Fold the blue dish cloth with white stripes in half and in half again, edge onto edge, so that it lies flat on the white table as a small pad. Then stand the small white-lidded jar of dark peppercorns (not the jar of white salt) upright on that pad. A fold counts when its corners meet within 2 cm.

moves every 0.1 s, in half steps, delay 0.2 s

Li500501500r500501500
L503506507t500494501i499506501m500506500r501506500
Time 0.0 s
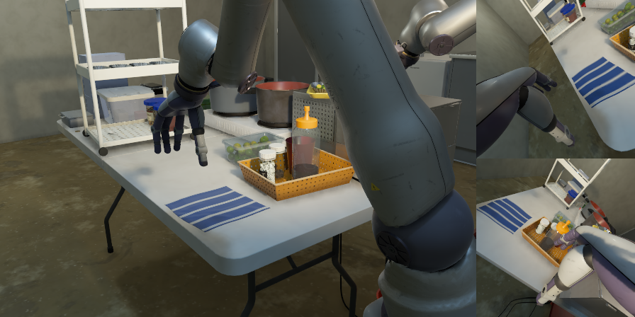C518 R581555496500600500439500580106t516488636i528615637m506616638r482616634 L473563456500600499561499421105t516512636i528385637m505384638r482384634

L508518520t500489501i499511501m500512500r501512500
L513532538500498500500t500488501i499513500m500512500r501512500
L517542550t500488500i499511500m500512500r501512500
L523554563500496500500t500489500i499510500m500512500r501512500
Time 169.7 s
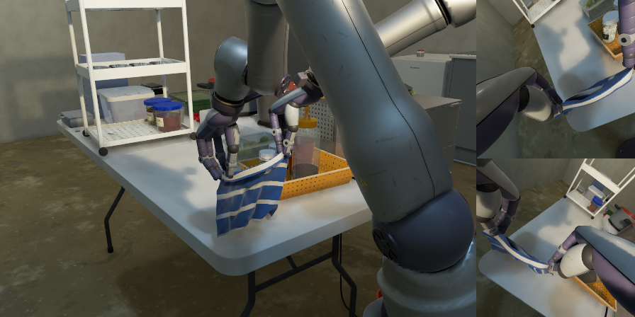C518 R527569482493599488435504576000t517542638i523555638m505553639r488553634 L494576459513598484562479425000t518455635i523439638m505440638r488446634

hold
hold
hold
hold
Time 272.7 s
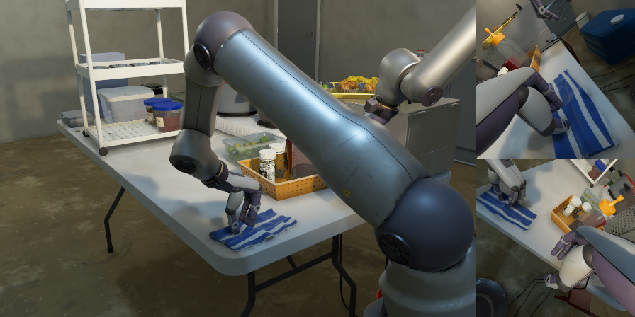C518 R572584477512598483443521579044t516521637i525581638m505581637r485582634 L505614473508599507423511437024t517488636i522448637m506446638r488448634

L506522499t502468493i499513494m500509496
L504506501501502496500
L504494501498502499500t503480495
L503480499496500502500t503479494
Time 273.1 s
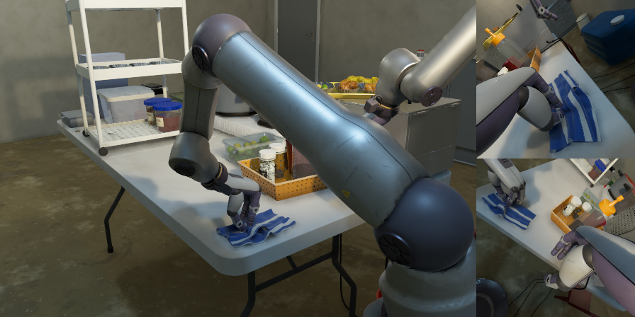C518 R572584477512598483443521579044t516521637i525581638m505581637r485582634 L505614472509599508423512438000t516467634i522452636m506451636r488448634

L497466498496500507500
L495460497494500508500t503479493m500506497
L493460496492500509500
L495476497
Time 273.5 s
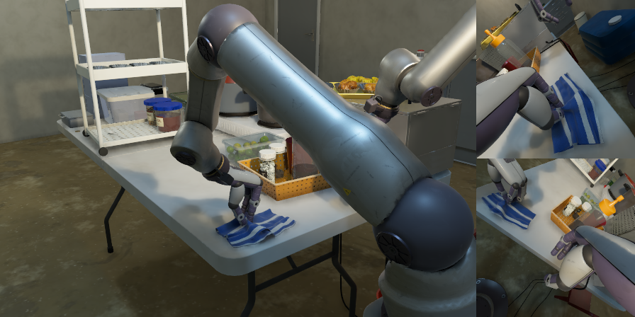C518 R572584477512598483443521579044t516521637i525581638m505581637r485582634 L505609472506600505422507438000t516466635i522451636m506450636r488448634

L498492499499500502500t503479493
hold
hold
L500500500
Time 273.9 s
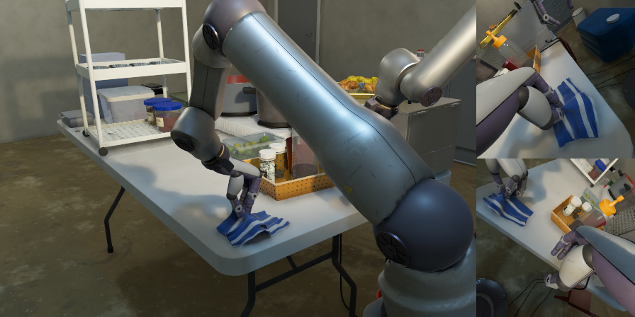C518 R572584477512598483443521579044t516521637i525581638m505581637r485582634 L504605471503600501422503437000t516466635i522451636m506450637r488448634

L498494499499500502500
L493484493497500505500
L488472489496500507500
L483464489493500507500
L485464487492500509500
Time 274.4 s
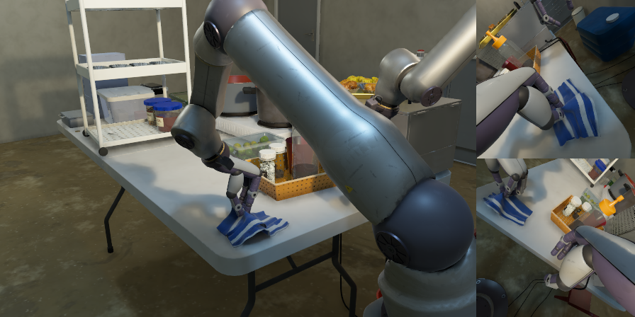C518 R572584477512598483443521579044t516521637i525581638m506581637r485582634 L503604471501600500422501437000t516466635i522451636m506450637r488448634

L488470489494500508500
L493480493497500505500
L497490498
hold
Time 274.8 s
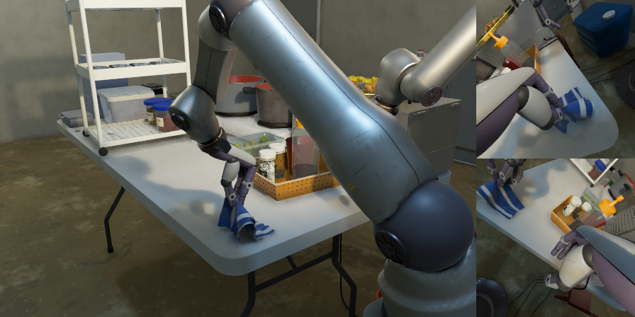C518 R572584477512598483443521579044t516521637i525581638m505581637r485582634 L500596468495600496422494438000t516466635i522451636m505450637r488448634

hold
hold
hold
hold
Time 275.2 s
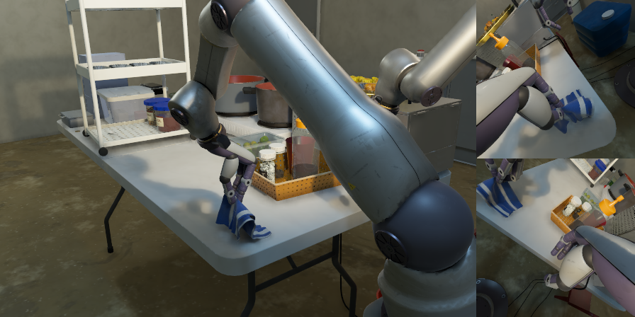C518 R572584477512598483443521579044t516521637i525581638m505581637r485582634 L499595468494600495422492438000t516466635i522451636m506450637r488448634

hold
hold
L493492496498500503500
L488482489497500505500
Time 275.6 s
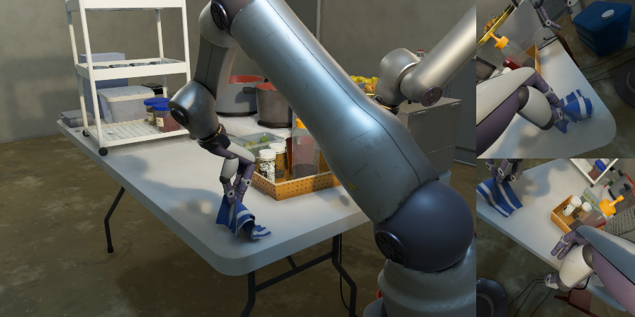C518 R572584477512598483443521579044t516521637i525581638m506581637r485582634 L499595468494600495422492438000t516466635i522451636m505450637r488448634

L483476486494500506500
L480474484494500506500
L483478486496500507500
L488484489497500505500
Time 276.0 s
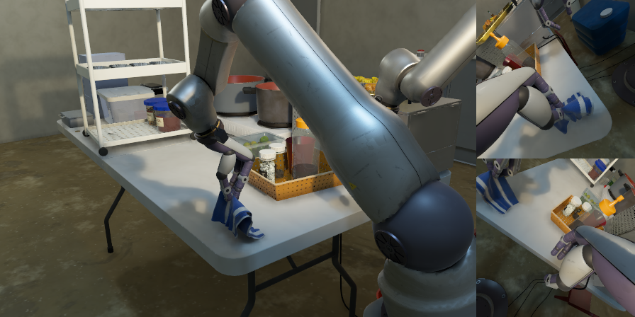C518 R572584477512598483443521579044t516521637i525581638m505581637r485582634 L497592466491599493423489438000t516466635i522451636m505450637r488448634

L496492495
L498496499
hold
hold
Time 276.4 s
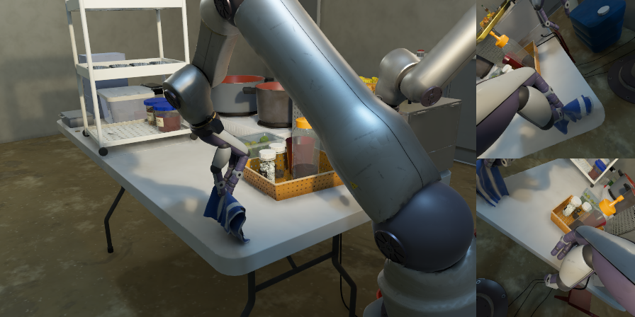C518 R572584477512598483443521579044t516521637i525581638m505581637r485582634 L494588463488599490423485438000t516466635i522451636m506450637r488448634

hold
hold
hold
hold
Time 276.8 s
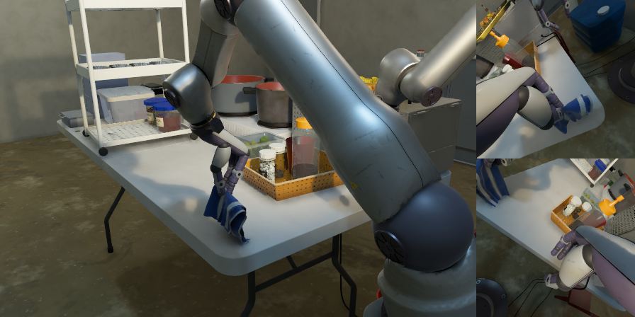C518 R572584477512598483443521579044t516521637i525581638m506581637r485582634 L494588463488599490423485438000t516466635i522451636m506450637r488448634

hold
L500490500
L502480501
L503474502
